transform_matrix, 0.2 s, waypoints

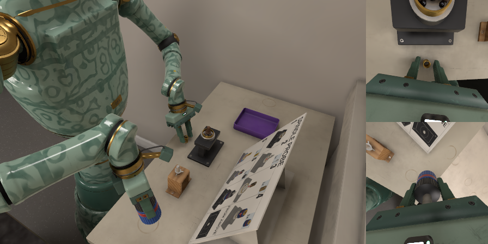R 394 -285 190, 25 -3 -97, 67 -72 20, 52. L 352 116 28, 31 -14 -94, -38 -92 1, 33. Base. Camera 587 -573 755, -25 70 -67, 94 35 1
right matrix: 0.699 0.669 0.253 0.394 0.697 -0.717 -0.030 -0.285 0.161 0.198 -0.967 0.190; gripper: 0.052
left matrix: 0.873 -0.380 0.306 0.352 -0.355 -0.925 -0.136 0.116 0.335 0.010 -0.942 0.028; gripper: 0.033
base: 0.000 0.000 0.000

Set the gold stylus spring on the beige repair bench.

right matrix: 0.698 0.670 0.253 0.394 0.698 -0.716 -0.029 -0.285 0.161 0.196 -0.967 0.191; gripper: 0.041
left matrix: 0.872 -0.380 0.307 0.349 -0.355 -0.925 -0.136 0.117 0.336 0.010 -0.942 0.038
base: 0.000 0.000 0.001
